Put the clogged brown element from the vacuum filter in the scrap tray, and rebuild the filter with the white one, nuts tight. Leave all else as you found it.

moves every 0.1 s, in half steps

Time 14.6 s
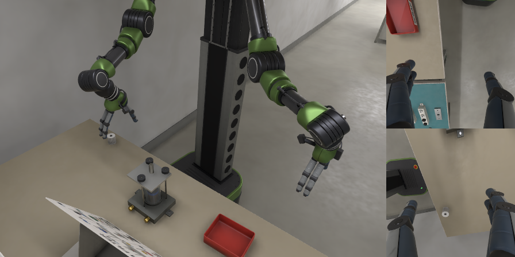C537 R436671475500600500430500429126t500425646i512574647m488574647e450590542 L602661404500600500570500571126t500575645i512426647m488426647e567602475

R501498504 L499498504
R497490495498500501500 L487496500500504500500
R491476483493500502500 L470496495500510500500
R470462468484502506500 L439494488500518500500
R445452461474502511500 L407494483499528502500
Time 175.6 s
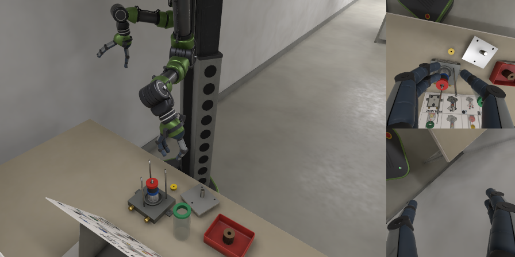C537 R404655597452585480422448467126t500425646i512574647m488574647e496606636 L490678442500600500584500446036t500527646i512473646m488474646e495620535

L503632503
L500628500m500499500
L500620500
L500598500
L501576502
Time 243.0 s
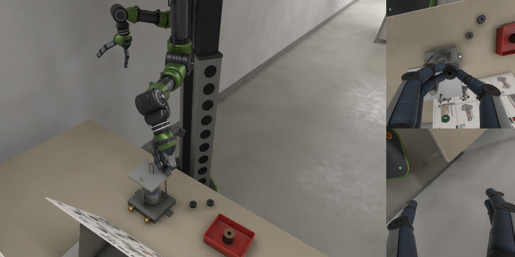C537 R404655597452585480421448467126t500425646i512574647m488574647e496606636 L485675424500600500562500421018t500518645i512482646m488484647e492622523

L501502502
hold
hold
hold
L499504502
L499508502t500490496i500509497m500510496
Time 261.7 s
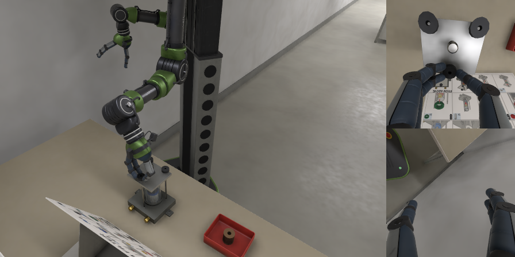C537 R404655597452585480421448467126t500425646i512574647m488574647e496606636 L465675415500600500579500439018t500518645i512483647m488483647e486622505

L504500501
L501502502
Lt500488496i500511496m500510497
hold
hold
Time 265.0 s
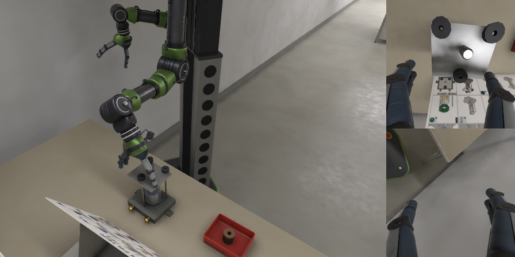C537 R404655597452585480421448467126t500425646i512574647m488574647e496606636 L461677420500600500579500439126t500576645i512426646m488426646e487622507

L452502555
L460502528
L462500501500500500500
L455500482
L443498487t500497501
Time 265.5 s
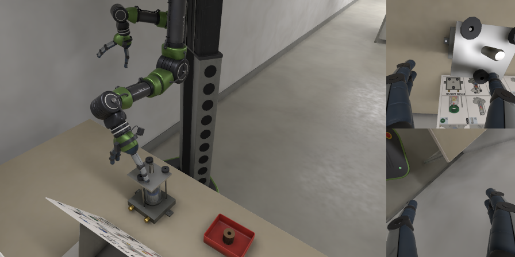C537 R404654597452585480422448467126t500425646i512574647m488574647e496606636 L453678423500600499580499440126t500582642i512426646m488426646e486622507

L438500506t500493503
L448500535t500489505
L470502558t500486507
L503500568t500486507
L537500559t500490504
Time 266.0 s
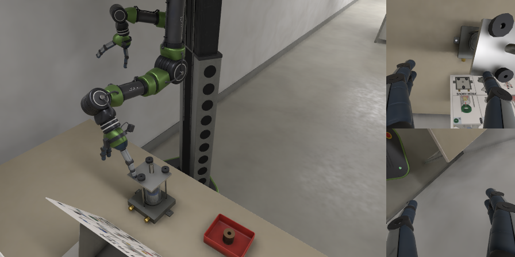C537 R403655597452585480421448467126t500425646i512574647m488574647e496606635 L445678431501600499579499439126t500571647i512426646m488426646e485622508

L555496527t500501500
L562498495t500504498
L548500466t500506497
L524500447
L494500444t500502499
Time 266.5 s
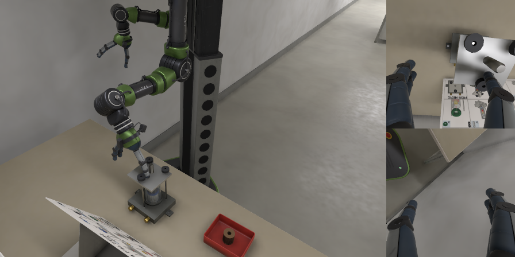C537 R404655597452585480422448467126t500425646i512574647m488574647e496606636 L455678428500600500580500440126t500575645i512426646m488426646e489622511

L464498452
L443498473
L435500501t500494503
L447502532t500490505
L468502557t500487507
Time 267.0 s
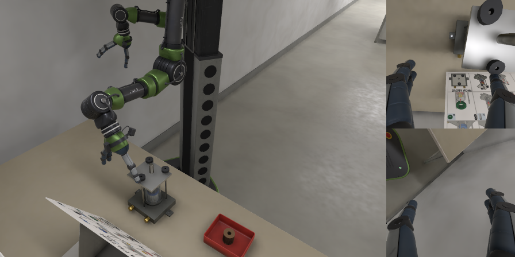C537 R404655596452585480421448467126t500425646i512574647m488574647e496606636 L445678424500600499579499439126t500582642i512426646m488426646e483622505

L503500568t500485507
L536498561t500489504
L555496531t500498500
L559498499t500504498
L545500468
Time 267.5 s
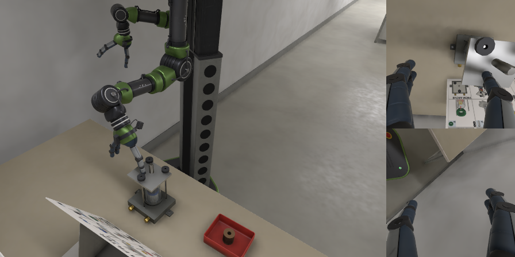C537 R404655598452585480422447467126t500425646i512574647m488574647e496606636 L453677432500600499580500440126t500572646i512426646m488426646e489622512

L522502446
L494502444
L464498452t500502499
L443498473
L435500501t500494503
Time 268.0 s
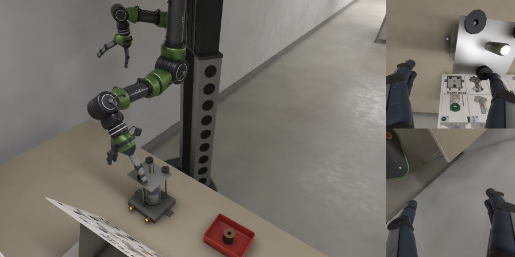C537 R404654597451585480422447467126t500425646i512574647m488574647e496606636 L450677423500600500580499441126t500584641i512426646m488426646e485622506

L447500532t500490505
L468500559t500487506
L502500570t500486507
L536500561t500490504
L554498531t500498501
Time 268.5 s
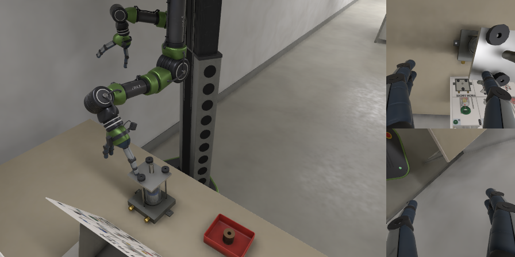C537 R403655597452585480421448467126t500425646i512574647m488574647e496606635 L447678432500600499580499439126t500570648i512426646m488426646e487622510

L559498497t500503498
L545500468t500505498
L524500447
L494500444
L464498452
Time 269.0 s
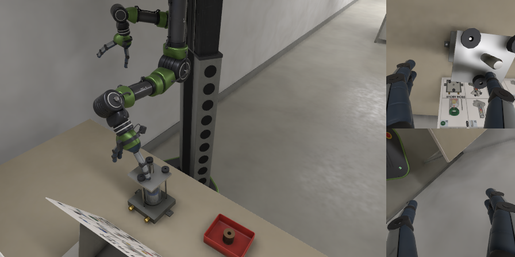C537 R404654597452585480422448467126t500425646i512574647m488574647e496606636 L455678426500600500581500441126t500579644i512426646m488426646e488622510

L443498473
L435500501
L447502532t500490504
L468502559t500487506
L502500570t500486506
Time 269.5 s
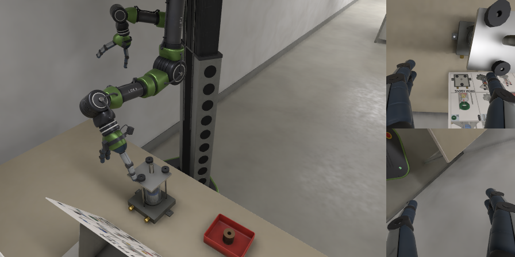C537 R403655596452585480421448467126t500425646i512574647m488574647e496606636 L444678427501600499579499439126t500576645i512426646m488426646e484622506

L536498561t500490504
L554496531t500499501
L559498497t500503499
L545500468t500505498
L524500447
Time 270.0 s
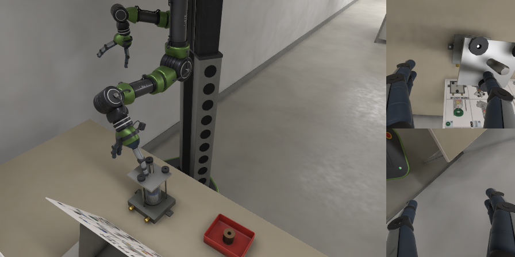C537 R404654597452585480422448467126t500425646i512574647m488574647e496606636 L454677430500600500580500440126t500574646i512426646m488426646e489622512

L494502444
L464498452
L443498473
L435498501
L447500532t500491505
